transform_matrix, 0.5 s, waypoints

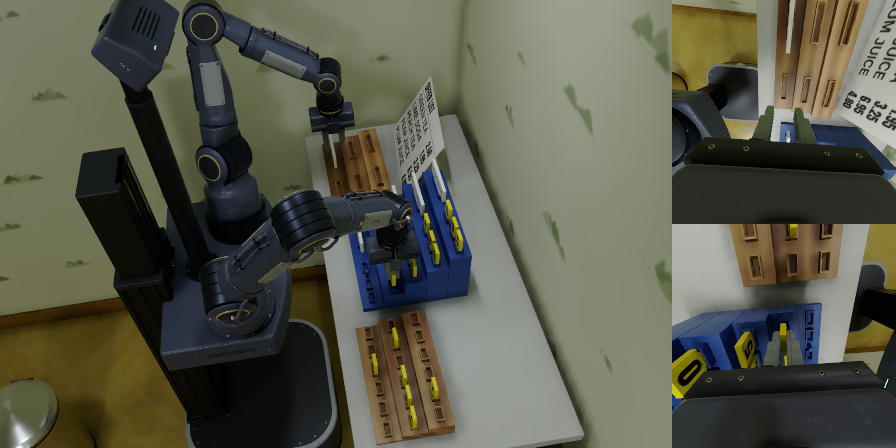R 424 -123 112, 0 0 -100, -100 0 0, 7. L 344 269 183, 0 0 -100, 100 0 0, 28. Base. Camera 267 -1039 1370, 3 66 -75, 99 -13 -8
right matrix: 0.002 -1.000 -0.003 0.424 -1.000 -0.002 -0.001 -0.123 0.001 0.003 -1.000 0.112; gripper: 0.007
left matrix: 0.000 1.000 -0.003 0.344 1.000 0.000 0.001 0.269 0.001 -0.003 -1.000 0.183; gripper: 0.028
base: 0.000 0.000 0.000

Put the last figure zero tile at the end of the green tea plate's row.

right matrix: 0.003 -1.000 -0.001 0.424 -1.000 -0.003 0.000 -0.123 0.000 0.002 -1.000 0.106; gripper: 0.000
